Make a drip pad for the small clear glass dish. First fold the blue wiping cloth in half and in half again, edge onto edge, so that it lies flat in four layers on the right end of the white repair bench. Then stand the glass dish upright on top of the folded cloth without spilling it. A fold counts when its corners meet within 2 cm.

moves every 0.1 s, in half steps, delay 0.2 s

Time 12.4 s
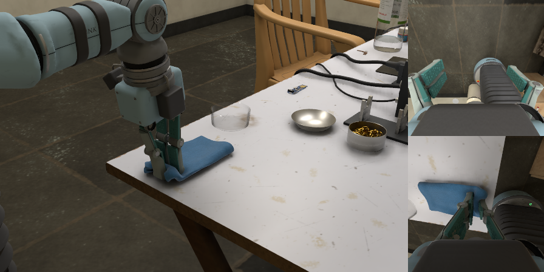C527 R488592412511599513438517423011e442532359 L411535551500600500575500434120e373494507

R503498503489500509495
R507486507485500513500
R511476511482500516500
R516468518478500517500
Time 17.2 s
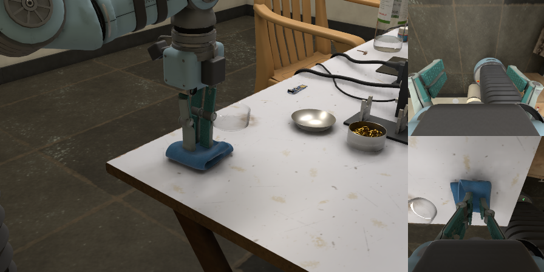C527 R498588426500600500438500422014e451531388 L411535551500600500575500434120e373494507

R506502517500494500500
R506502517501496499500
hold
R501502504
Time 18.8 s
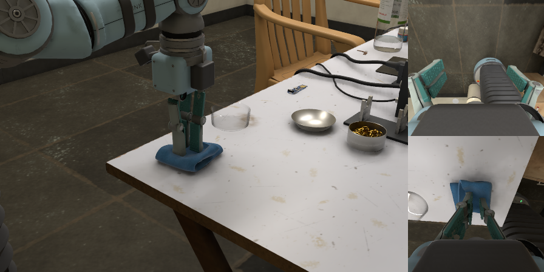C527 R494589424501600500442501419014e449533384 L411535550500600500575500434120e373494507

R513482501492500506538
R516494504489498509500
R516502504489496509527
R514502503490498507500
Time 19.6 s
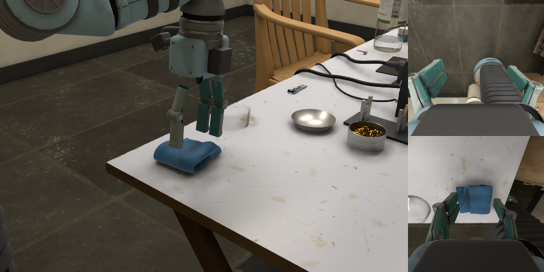C527 R498584424492599489444487418078e455528394 L411535551500600500575500434120e373494507

hold
hold
R501516501
R504532501
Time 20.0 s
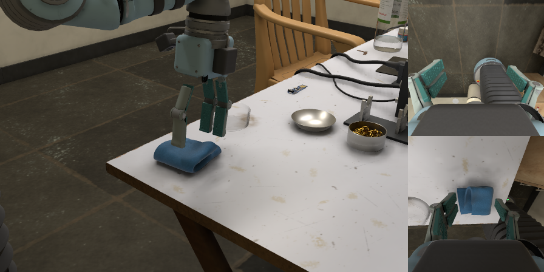C527 R499584424491599486445484418080e456526397 L411535551500600500575500434120e373494507

R504534501
R501526501499500499493
R501512501
R503500506500500500490
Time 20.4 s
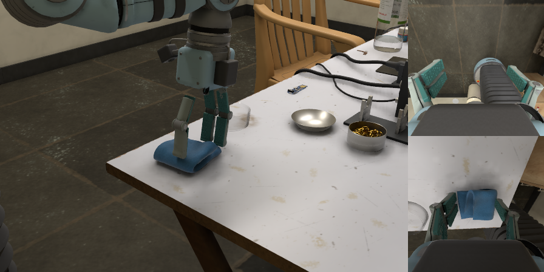C527 R500590424490599486445483418080e456525399 L411535551500600500575500434120e373494507

R504500507499500501500
R504498507496500501490
R506498508496500501500
R506498508496500501492
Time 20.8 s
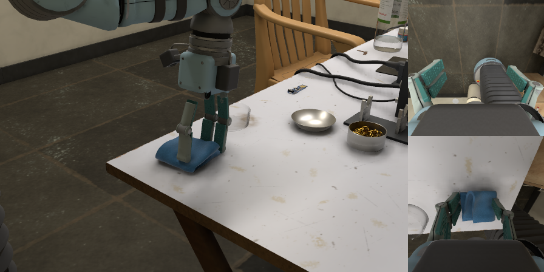C527 R500591425490598485445482418067e457524401 L411535550500600500575500434120e373494507

R506498508496500501500
R504498507497500503500
hold
R503498503
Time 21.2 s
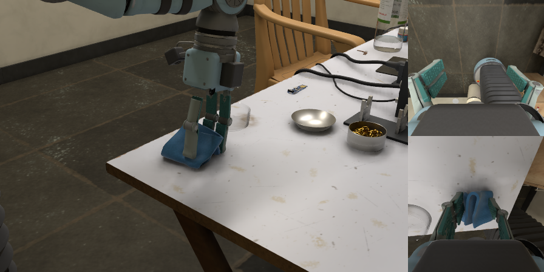C527 R501591427488598482445478419052e459519407 L411535551500600500575500434120e373494507

R501500501
R500500500
hold
R500500500499500499511
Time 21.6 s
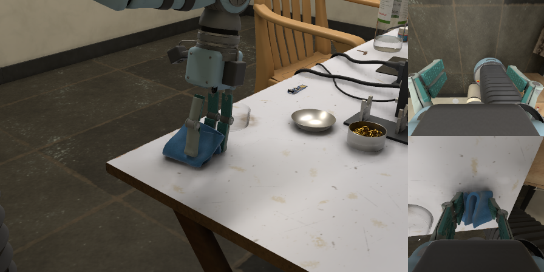C527 R502591428487597481446477419052e460517409 L411535551500600500575500434120e373494507

R503502503503500494500
R504502507507498490521
R506502508508498489500
R504502510508500489511
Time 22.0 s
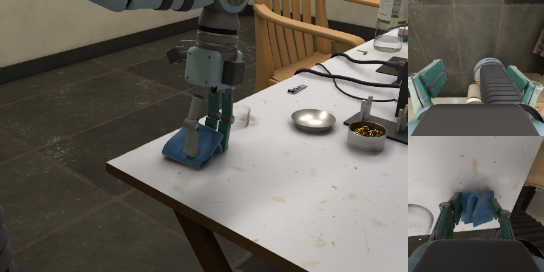C527 R502591428489598482445479419062e459519408 L411535551500600500575500434120e373494507

R504500507508500486500
R501500504507500484500
R500498503510498484500
R499496501511498486500
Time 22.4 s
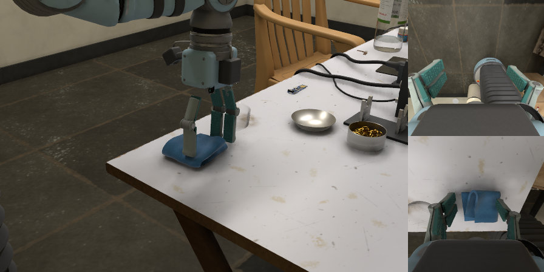C527 R503591430499599488444489418082e455525403 L411535551500600500575500434120e373494507

hold
R499500499503500497500
hold
hold
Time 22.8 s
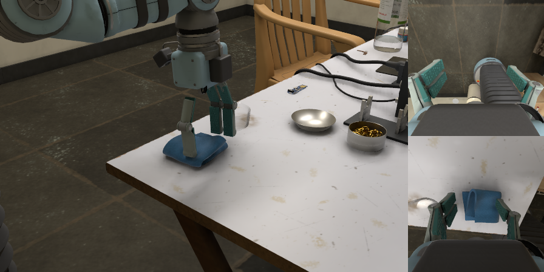C527 R503590430509599494445500417082e451530397 L411535550500600500575500434120e373494507

R497500494500500500487
R493498490500500500477
R493496487503500500500
R493496487506500497478
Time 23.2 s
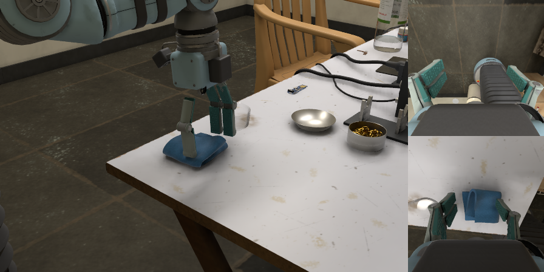C527 R503590430509599494445500417082e451531395 L411535551500600500575500434120e373494507

R493498490506500497500
R491498492504500499490
R493498490501500499500
R493500490500500500490
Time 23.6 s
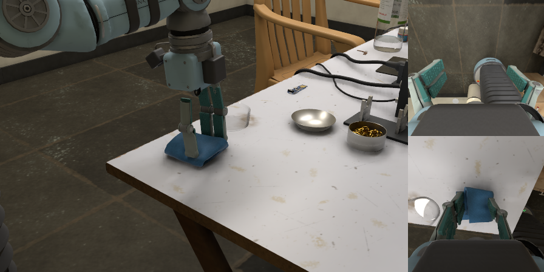C527 R501589428511599497445504417050e449532390 L411535550500600500575500434120e373494507

R494502492
R494502492500500500490
R494500492499500501490
R494502492497500503490
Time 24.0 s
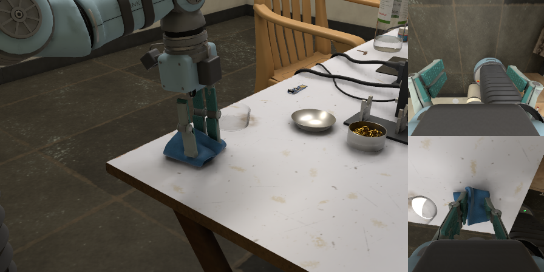C527 R500589426512599498445505417034e448533387 L411535551500600500575500434120e373494507

R496504493497500503490
R496502493496500501491
R496502493494500503492
R497502494496502504493
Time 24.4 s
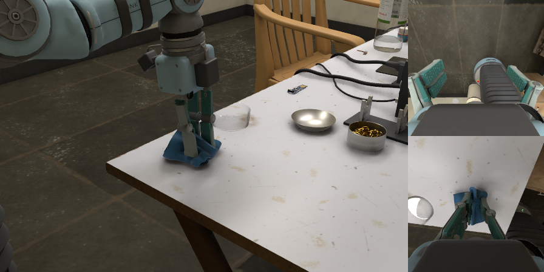C527 R499589424511599497445503417016e448534386 L411535551500600500575500434120e373494507

R497502497499502501494
R499502499500500500494
R500502500500500500494
hold
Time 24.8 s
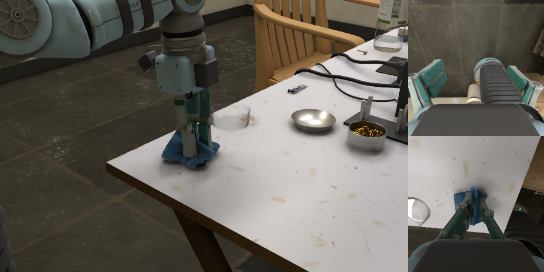C527 R498589423509599494444500417011e448534386 L411535551500600500575500434120e373494507

hold
R501490501497500506500
R504480504493500513500
R507476507490500518500
R509474508490500518500
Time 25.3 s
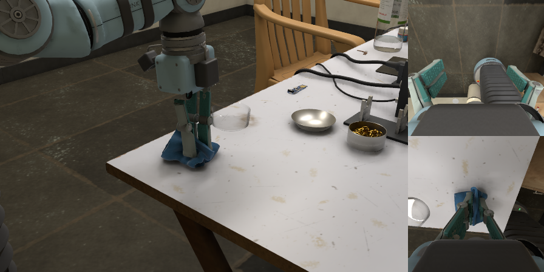C527 R498588423508599493444499417011e449533387 L411535550500600500575500434120e373494507

R507478510492500517500
R506486508493502513500
R503492506496500507500
hold
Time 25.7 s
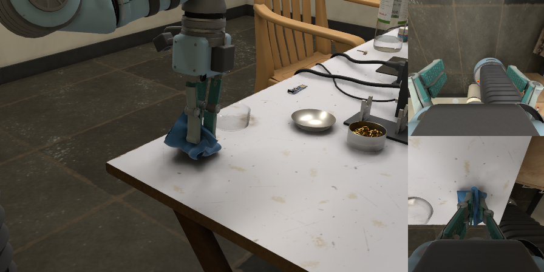C527 R500584425494599487445486418010e455527396 L411535551500600500575500434120e373494507

hold
hold
R499496499507500496500
R500492497514500491500
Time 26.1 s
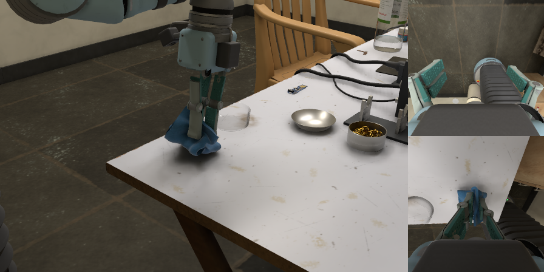C527 R500583425491598485446482418010e457525399 L411535551500600500575500434120e373494507

R499488496521502487500
R497486494525502486500
R494488492528500483500
R493492490528498483500
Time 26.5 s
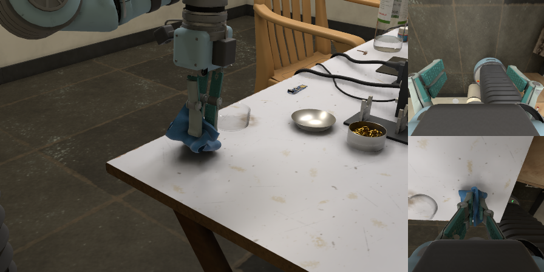C527 R500581425498600494444494417010e455528391 L411535551500600500575500434120e373494507

R489500486530498484500
R487510482531500483500
R484516479531500483500
R483520478530498484500
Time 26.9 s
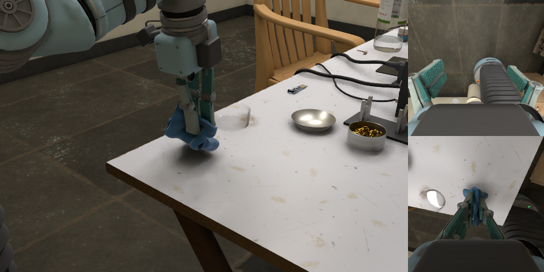C527 R499579423511598514446518418010e451530371 L411535551500600500575500434120e373494507

R483522478527498484500
R486524480522500486500
R487522485520500488500
R490518487514500491500
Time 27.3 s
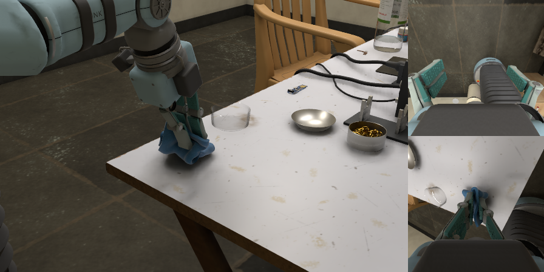C527 R495583418524591534450541424010e445526351 L411535550500600500575500434120e373494507

R494510492508500494500
hold
hold
hold
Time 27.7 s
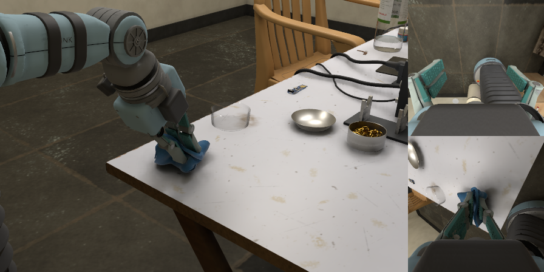C527 R493587415530585543453553429010e440524344 L411535551500600500575500434120e373494507

R507500513499500501500
R516498524497500503500
R519498527494500503500
R517498528494500503500
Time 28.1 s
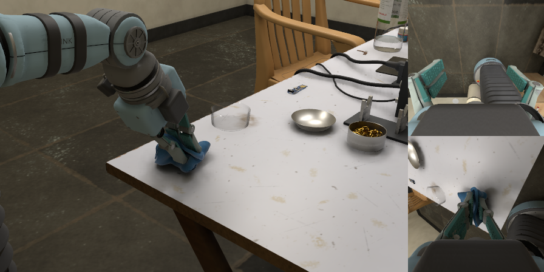C527 R494587416529585543453552429010e441525345 L411535550500600500575500434120e373494507

R517498528494500503500
R514498522494500503514
R507496510490500507500
R499494496485500510523
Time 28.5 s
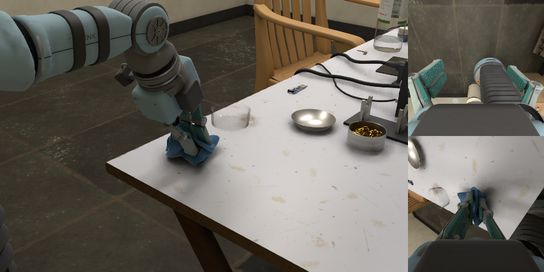C527 R498587422527588540451548427010e443529355 L411535551500600500575500434120e373494507

R493496490480500512500
R493500490480500512522
R494502492483502511500
R494502492485502510500
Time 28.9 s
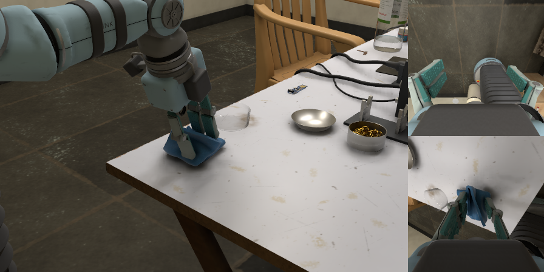C527 R498586423520593530449536422039e445531361 L411535550500600500575500434120e373494507

R496500496492500506500
hold
hold
hold
